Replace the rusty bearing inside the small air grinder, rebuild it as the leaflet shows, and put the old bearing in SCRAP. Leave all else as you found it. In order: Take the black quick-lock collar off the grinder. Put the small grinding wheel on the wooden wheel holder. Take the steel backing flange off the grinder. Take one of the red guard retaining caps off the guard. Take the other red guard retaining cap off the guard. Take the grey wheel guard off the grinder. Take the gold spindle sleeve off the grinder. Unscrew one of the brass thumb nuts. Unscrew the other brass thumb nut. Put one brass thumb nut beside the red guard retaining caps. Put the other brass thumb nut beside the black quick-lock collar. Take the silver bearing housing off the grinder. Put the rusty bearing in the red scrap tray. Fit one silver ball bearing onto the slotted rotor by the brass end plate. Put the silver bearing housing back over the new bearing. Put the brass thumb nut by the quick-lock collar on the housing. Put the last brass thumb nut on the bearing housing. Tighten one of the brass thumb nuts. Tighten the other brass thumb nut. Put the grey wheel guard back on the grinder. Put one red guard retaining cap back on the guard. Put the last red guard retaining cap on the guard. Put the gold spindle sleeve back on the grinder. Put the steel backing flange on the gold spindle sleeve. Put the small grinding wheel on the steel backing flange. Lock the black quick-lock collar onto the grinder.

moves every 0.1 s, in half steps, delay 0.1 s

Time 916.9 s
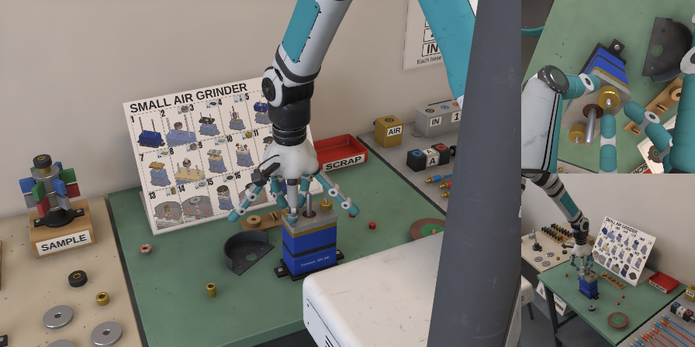C532 R505655468500600500499500600037t500473647i611464631m516521646r484521646l388463630e537511414

hold
Ri501500499
hold
Rt500502500m499499500r501499500
R504498499t500505500m497497500r503496500
Rt500509500m495494500r505494500
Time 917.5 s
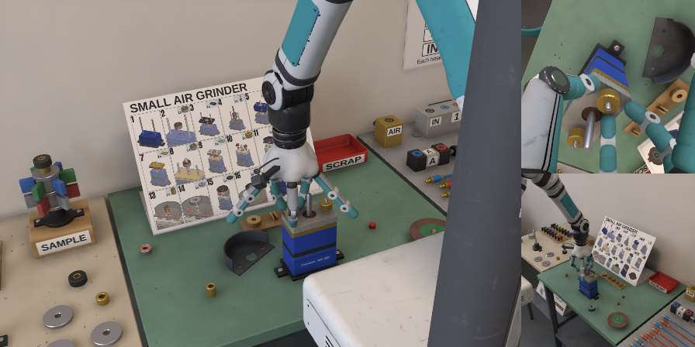C532 R505655468500600500499500600035t500475647i613464629m515521646r485521646l389464631e536512415

Rt500508500m494492500r506492500
Rm498496500r503496500
Rt500504500m497496500r503496500
Rt500504498m498497498r502498498
Rt500510494i495501504m495493495r505493495l501500501
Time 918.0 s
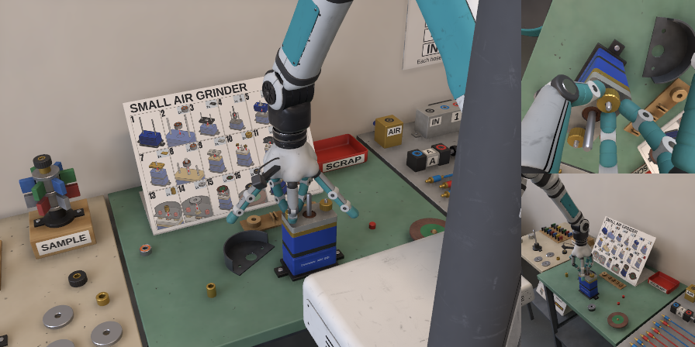C532 R505655468500600500499500600022t500482647i613464629m511516647r489515647l389464631e536511414

Rt500515491i494502505m492489492r507489492l504501504
Ri494502505r508489493l507502506
Ri494502505l507503506
Ri494502505l506502505
